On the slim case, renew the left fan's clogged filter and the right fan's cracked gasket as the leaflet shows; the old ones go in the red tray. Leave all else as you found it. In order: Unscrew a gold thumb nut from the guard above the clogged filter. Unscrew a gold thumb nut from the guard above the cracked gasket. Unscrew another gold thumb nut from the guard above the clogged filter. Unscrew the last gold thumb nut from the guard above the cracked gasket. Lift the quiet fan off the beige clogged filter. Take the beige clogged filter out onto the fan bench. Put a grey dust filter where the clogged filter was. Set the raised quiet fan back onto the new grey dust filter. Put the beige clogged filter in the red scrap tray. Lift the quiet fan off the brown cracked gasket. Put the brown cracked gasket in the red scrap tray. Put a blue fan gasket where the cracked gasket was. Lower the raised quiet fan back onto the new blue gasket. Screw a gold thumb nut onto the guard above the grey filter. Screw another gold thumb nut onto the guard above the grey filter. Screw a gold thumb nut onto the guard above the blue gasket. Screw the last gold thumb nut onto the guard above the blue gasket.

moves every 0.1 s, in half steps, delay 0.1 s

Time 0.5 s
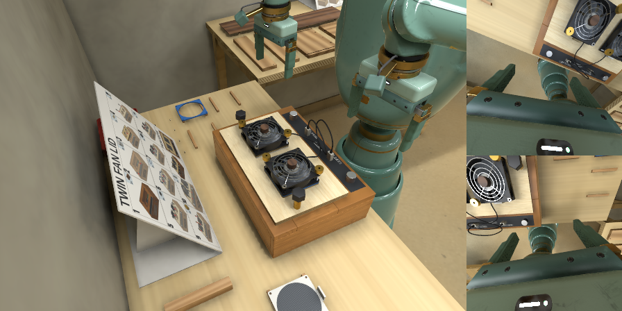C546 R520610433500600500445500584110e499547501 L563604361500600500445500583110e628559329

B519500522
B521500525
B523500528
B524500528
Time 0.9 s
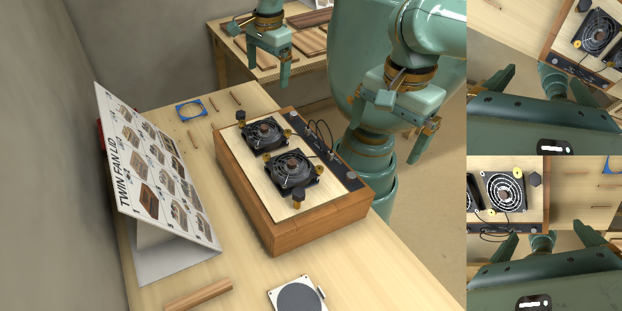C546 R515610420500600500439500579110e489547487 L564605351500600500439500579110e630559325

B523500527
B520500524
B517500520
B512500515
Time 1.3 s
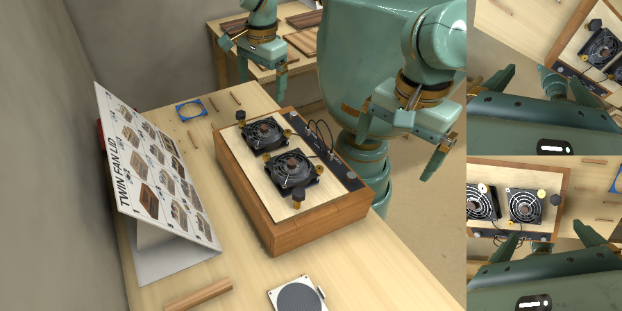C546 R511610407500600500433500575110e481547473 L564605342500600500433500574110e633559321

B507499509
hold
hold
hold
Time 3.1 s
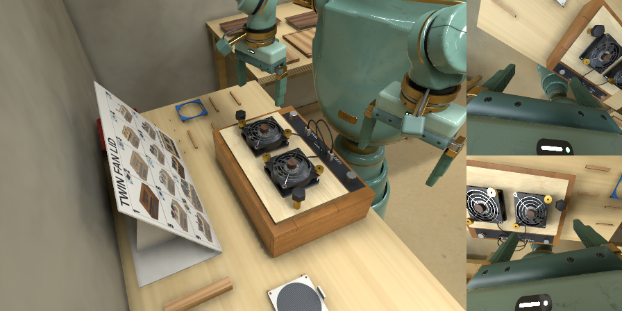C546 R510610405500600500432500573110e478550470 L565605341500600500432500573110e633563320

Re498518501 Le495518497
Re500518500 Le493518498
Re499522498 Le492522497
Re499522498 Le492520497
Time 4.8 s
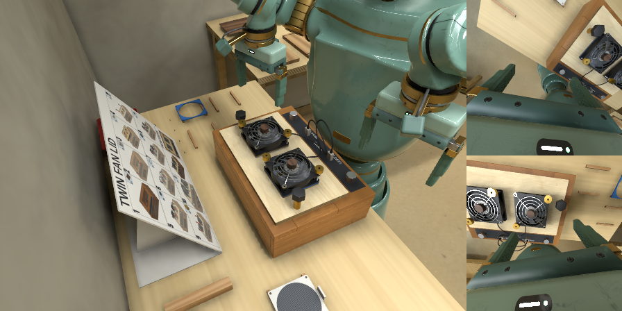C546 R511610405502600500433501574110e478558469 L565605341500600500432500573110e631570319

R526504496498512486500e500500503
R533502495498516480500e497504503
R540502494500522476500e496506501
R547500493502528472500e494510500
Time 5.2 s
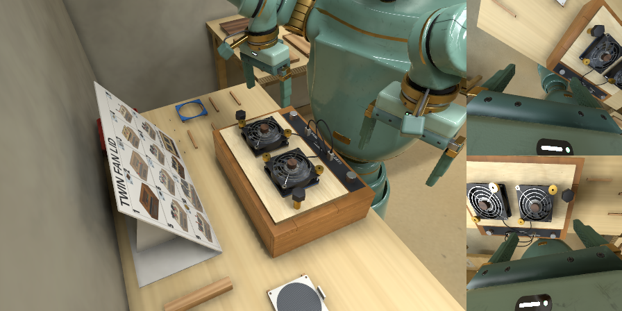C546 R517611404514599499442509581110e477559469 L565605341500600500432500573110e631571319

R554496492504532468500e494510500
R560492490505536461500e494512500
R565486486509542455500e494510502
R568478483513548451500e494512502
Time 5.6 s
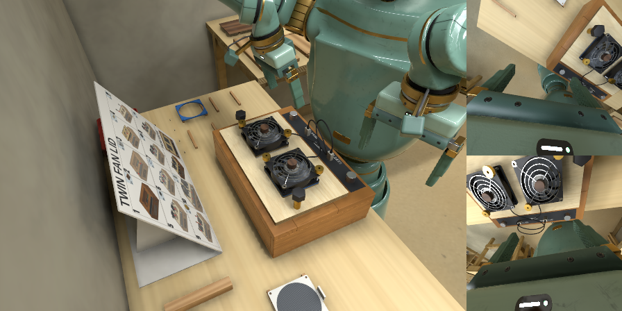C546 R529610402538592496469517593110e476561469 L565605341500600500432500573110e630571319

R569468479519554446500e494512502
R567458473525558444500e491516502
R562448467531562438500e492518499
R555440460538564432500e492520499
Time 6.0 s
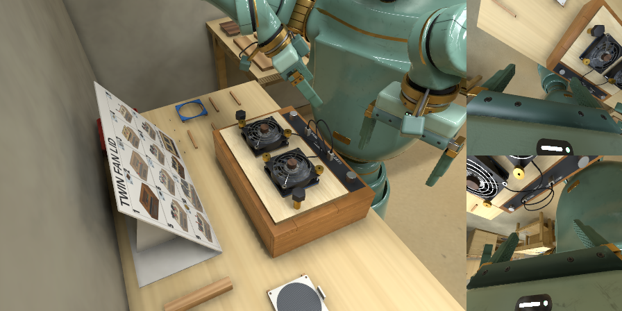C546 R544602396568572487515504599110e475563469 L565605341500600500432500573110e631570319

R542434450547568427500e492522499
R526430442556570421500e491520502
R510430435562570419500e491520502
R490436429569568415500e491518502
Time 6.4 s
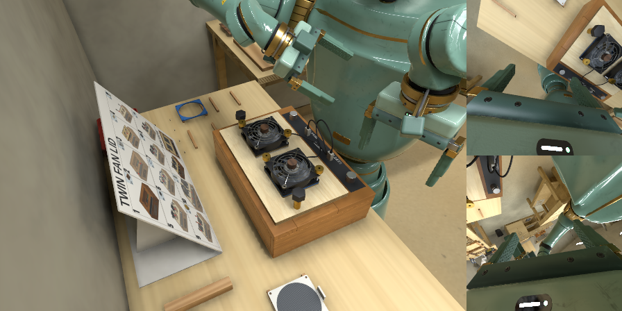C546 R552588385587537467549450572110e474567469 L565605341500600500432500573110e630571319

R468446421577568409500
R449462420581568405500
R431482422584566402500
R418504425586564398500
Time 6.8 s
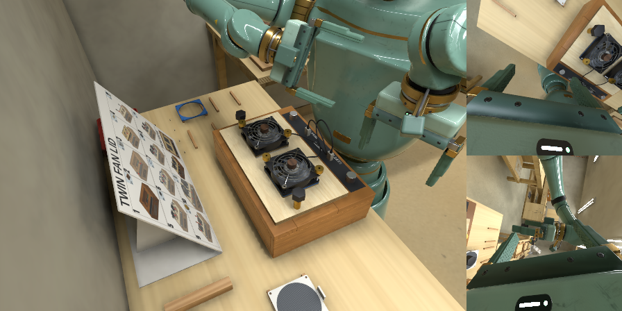C546 R544578368577508436514401504110e472570469 L565605341500600500432500573110e631570319

R409526433586564398500
R403542444580566403500
R397542455571570417500
R397540471562570435500
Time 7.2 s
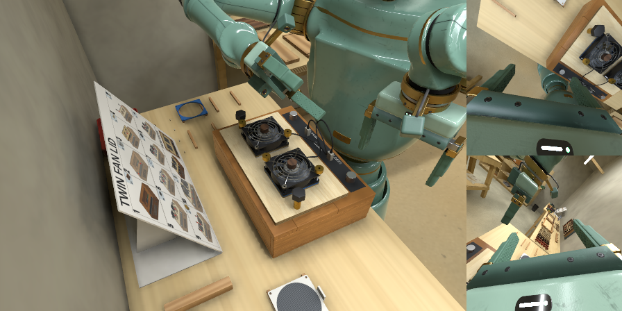C546 R524584354544511411436434460110e471574469 L565605341500600500432500573110e631570319

R404542491557566444500e505486503
R416550510557564447500e503492503
R429556531557562453500e504490499
R445558546555556457500e504488502
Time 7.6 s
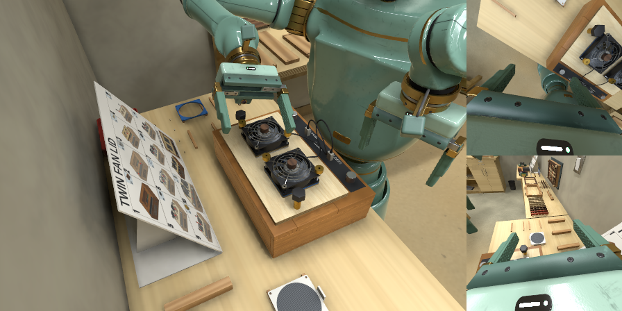C546 R504595353509542409403485483110e472572470 L565605341500600500432500573110e630571319

R461552558555552460500e504486502
R473548569555550465500e504486502
R484540575553544469500e506484500
R495534579551538474500e506484500
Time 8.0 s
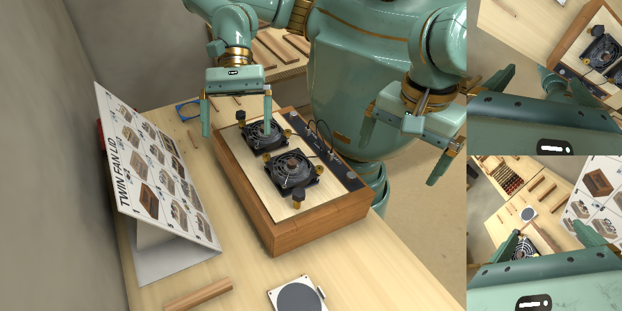C546 R495607366495574433403513522110e472569471 L565605341500600500432500573110e630571319

R502524581548534479500e506486498
R505516578544528483500e504490499
R508508573541524486500e504490499
R510502569538520488500e506488495
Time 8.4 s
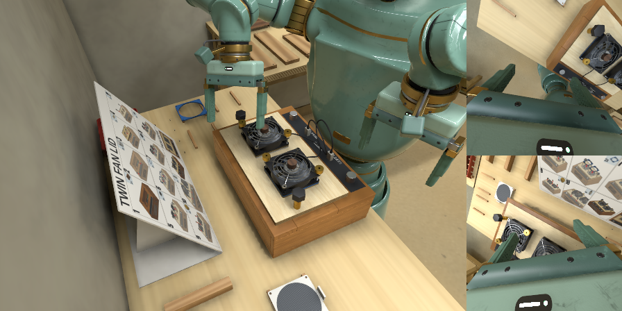C546 R496612383495593462414516549110e473567472 L565605341500600500432500573110e631571319

R510498563535516491500e503492500
R509494556530512492500e503494497
R505492549527510495500e503494497
R504490541521506497500e503494497
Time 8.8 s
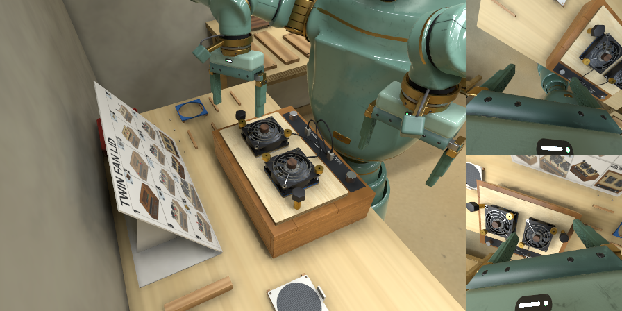C546 R497611396499599486422508562110e474566472 L565605341500600500432500573110e630571319

R505492533517504498500e503494497
R504492526514504498500e503494497
R502494520510504499500e503494500
R502496514507502499500e502498499
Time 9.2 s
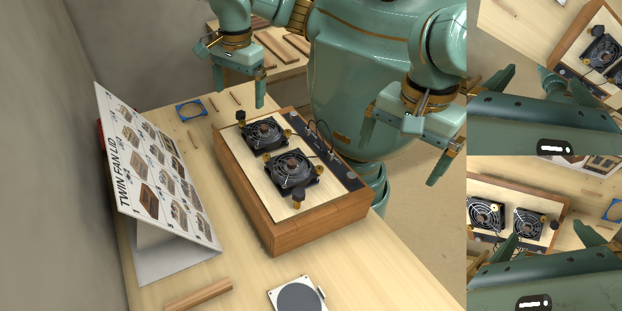C546 R498610403500600498424502565110e474565472 L565605341500600500432500573110e630571319

Re500500497
R501498502
hold
hold
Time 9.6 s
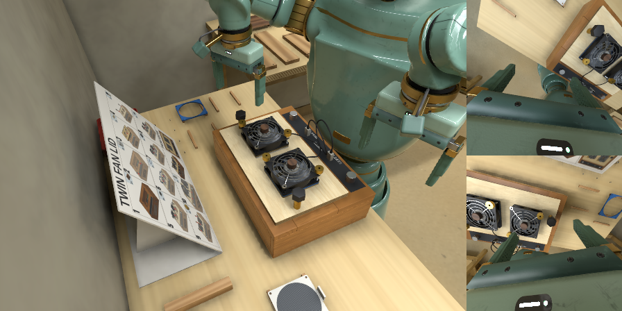C546 R498609404500600500424500566110e474565472 L565605341500600500432500573110e631571319

hold
R501498502
L500500503
L495502507503502503500
L491502511505504503500
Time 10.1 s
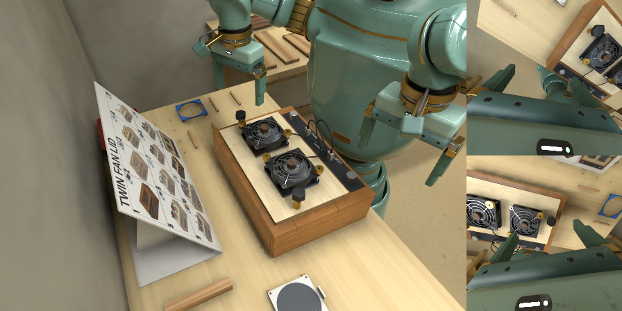C546 R498609404500600500424500566110e474564472 L564605342499600501432499574110e630571319

L488504516508506503500e494502500
L484506522511506506500e499504498
L480506528512506508500e497506497
L475506535515508511500e492502499
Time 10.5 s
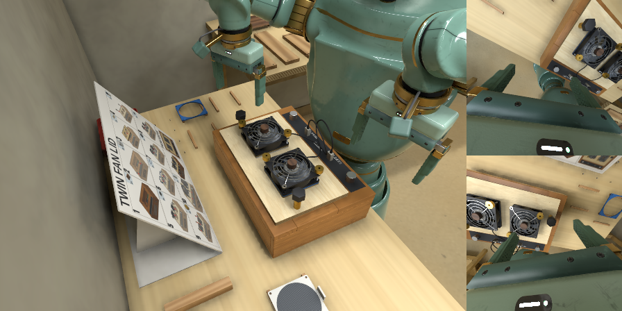C546 R498609404500600500424500566110e474565472 L561606346495600509436490576110e629572319

L472506541519508513500e492510497
L468504549525508513500e492510497
L465502557529506515500e489512496
L463496564533504516500e489514496
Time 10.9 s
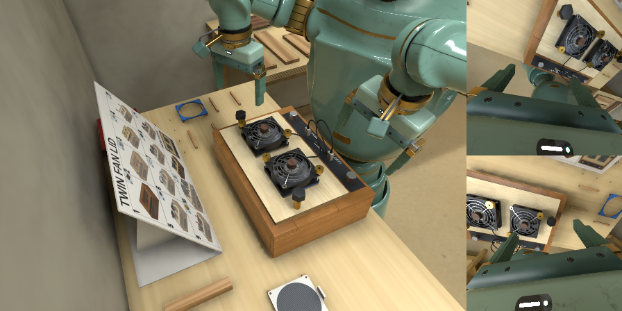C546 R498609404500600500424500566110e474565472 L553607357487596526442471576110e626573318

L461488571537502518500e489514496
L458480577543500518500e487514498
L458472579548498519500e488514495
L455462579554492516500e488522495
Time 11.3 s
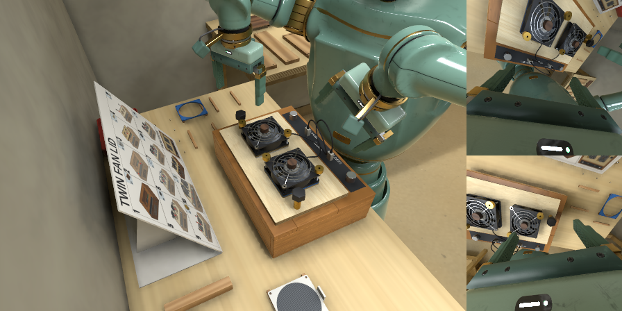C546 R498609404500600500424500566110e474565472 L544604373476581553448443563110e623576317

L454450578559488512500e485524495
L451438572563484511500e486520496
L448428562566478509500e486524496
L445422546569472503500e486526496
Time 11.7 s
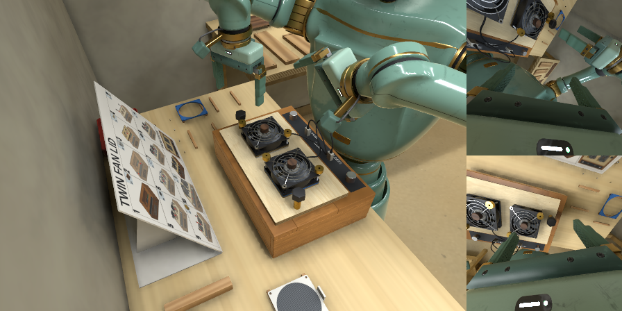C546 R498609404500600500424500566110e474565472 L533591388462548579448418524110e619580317

L439418530574468499500e486528496
L433420508575464495500e485528498
L427426487577460488500e485530498
L426440467576456481500e483532499
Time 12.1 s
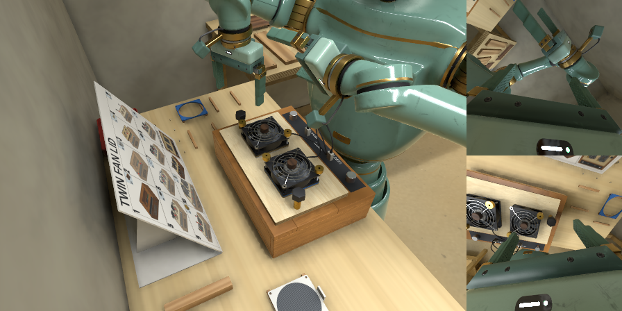C546 R498609404500600500424500566110e474565472 L519574391441504581445424464110e615585316

L423456445577454475500e482534500
L421476428576450471500
L425502417569448466500
L432522411562448462500e486514502
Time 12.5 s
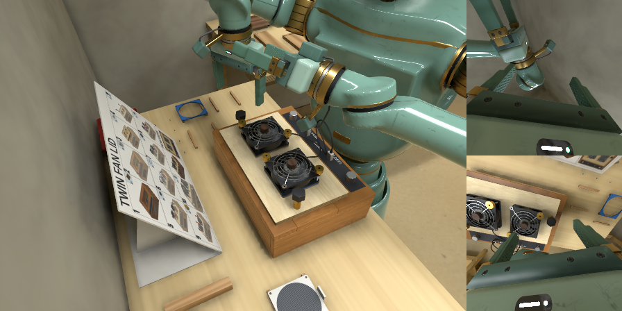C546 R498609404500600500424500566110e474565472 L502569376415484550456470415110e612590317

L442540410552450457500e484510503
L457558418541452453500e489500502
L474566427532456451500e487490503
L488568438525460449500e486484505
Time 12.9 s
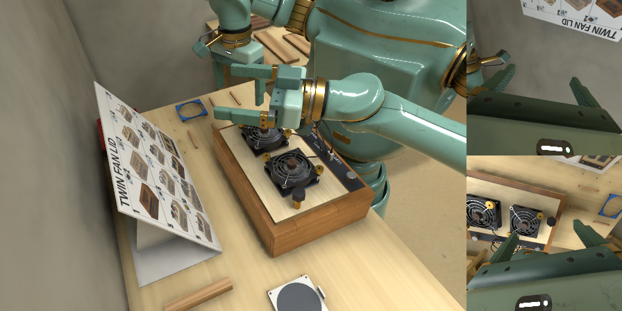C546 R498609404500600500424500566110e474565472 L492580358401505514486511402110e609591317

L502568451518466447500e488476505
L518568463511472445500e490470506
L531568475507478444500e490470506
L542564484504484444500e488470508
